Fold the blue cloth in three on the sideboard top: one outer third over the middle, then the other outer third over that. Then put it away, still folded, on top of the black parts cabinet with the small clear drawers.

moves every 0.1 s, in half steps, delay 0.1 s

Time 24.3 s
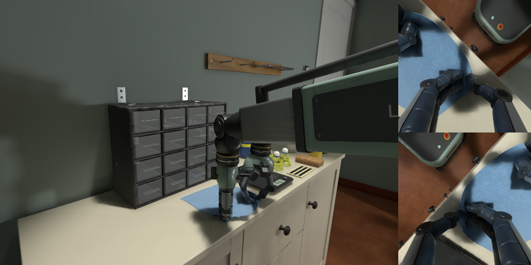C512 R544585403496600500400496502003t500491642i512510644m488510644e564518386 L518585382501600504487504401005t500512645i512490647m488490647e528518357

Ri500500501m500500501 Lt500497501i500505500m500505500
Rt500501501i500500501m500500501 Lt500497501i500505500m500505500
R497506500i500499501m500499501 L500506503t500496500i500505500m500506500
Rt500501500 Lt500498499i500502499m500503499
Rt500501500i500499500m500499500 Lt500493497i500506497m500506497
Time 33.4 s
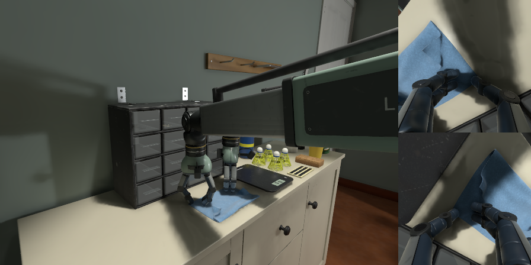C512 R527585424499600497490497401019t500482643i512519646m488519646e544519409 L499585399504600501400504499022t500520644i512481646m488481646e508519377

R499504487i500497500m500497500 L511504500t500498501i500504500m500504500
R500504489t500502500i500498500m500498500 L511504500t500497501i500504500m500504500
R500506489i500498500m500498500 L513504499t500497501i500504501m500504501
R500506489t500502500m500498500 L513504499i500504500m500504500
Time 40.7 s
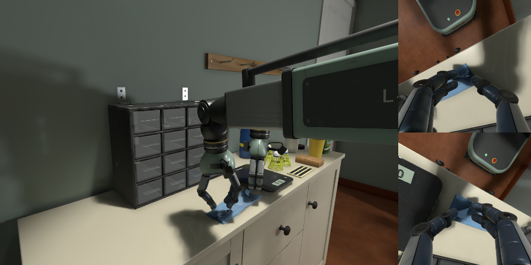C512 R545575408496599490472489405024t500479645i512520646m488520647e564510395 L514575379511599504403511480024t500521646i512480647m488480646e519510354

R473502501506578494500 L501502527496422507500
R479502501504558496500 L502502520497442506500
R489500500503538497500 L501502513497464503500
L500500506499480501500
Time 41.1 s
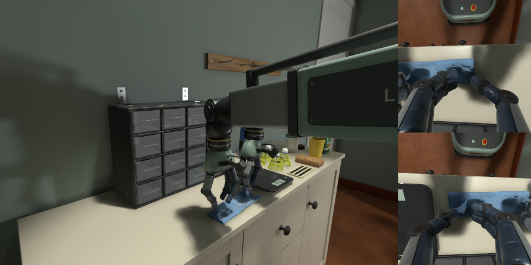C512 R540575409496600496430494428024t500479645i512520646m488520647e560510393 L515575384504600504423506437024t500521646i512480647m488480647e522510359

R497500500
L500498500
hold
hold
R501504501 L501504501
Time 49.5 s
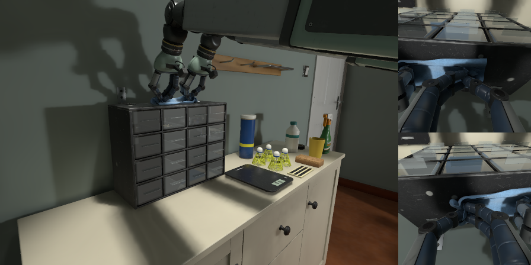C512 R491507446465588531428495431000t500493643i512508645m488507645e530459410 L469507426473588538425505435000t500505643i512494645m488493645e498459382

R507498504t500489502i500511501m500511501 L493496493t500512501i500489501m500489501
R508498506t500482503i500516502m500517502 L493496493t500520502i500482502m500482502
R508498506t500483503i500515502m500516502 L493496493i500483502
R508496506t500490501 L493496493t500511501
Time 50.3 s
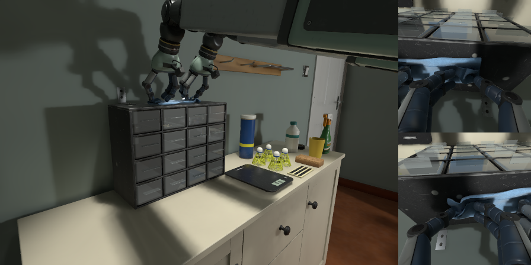C512 R492507447465588531428495431034t500474645i512525647m488525647e532459412 L467507424473588538424505435034t500526645i512475647m488476647e496459380

R514460492 L506460486
R520442486 L512444478
R536436480 L515436461
R557438479 L516438438
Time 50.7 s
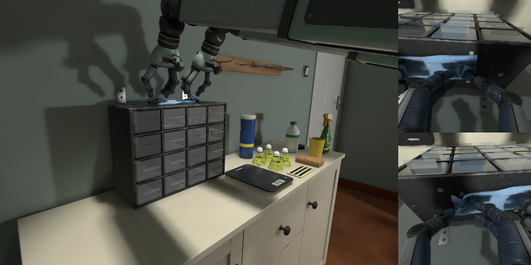C512 R494503447465588531428495431034t500474645i512525647m488525646e533455411 L467503422473588538425505435034t500526645i512475647m488475647e497455378

R587444475 L515444411
R608450475 L514450390
R620454472 L515454379500502500500
R620458475501502501500 L515458379
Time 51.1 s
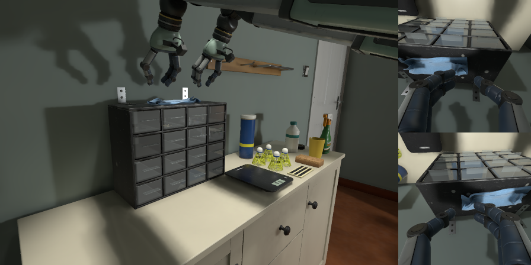C512 R505494443465588531428495431034t500474645i512525647m488525646e544448407 L470494411473588538424505435034t500526645i512475647m488475647e499448368

R600464477 L511466398
R575474484 L508474421500500500500
R546484490 L504484452
R524492496500500497500
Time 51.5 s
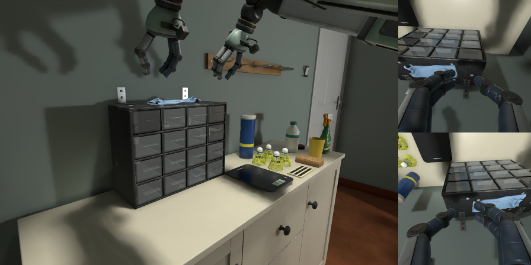C512 R522488440464588532427495432034t500474645i512525647m488525646e559444403 L471488394473588539424505435034t500526645i512475647m488475647e502444352

hold
hold
R500498500500500500500
hold
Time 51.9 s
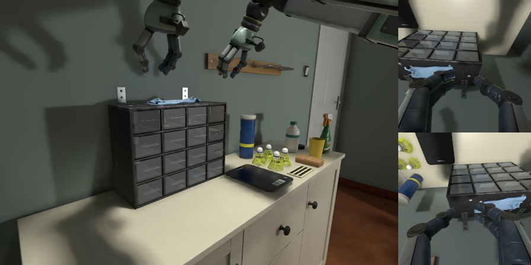C512 R525487439465588532427496432034t500474645i512525647m488525646e561444402 L472487391473588539424505435034t500526645i512475647m488475647e502444349

hold
hold
hold
R501498499
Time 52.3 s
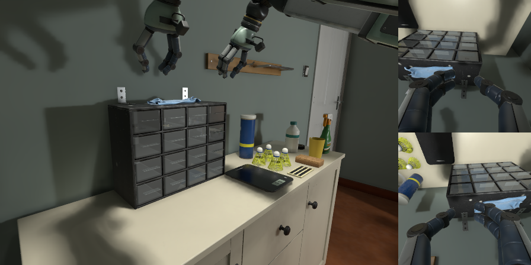C512 R525487439465588532427496432034t500474645i512525647m488525646e561444402 L471487391473588539424505435034t500526645i512475647m488475647e502443349

hold
hold
hold
hold
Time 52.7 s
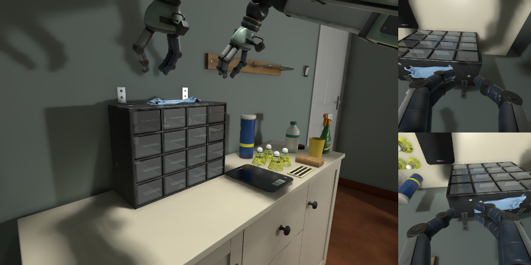C512 R525487439465588532427496432034t500474645i512525647m488525646e561444402 L472487391473588539424505435034t500526645i512475647m488475647e502443349

done
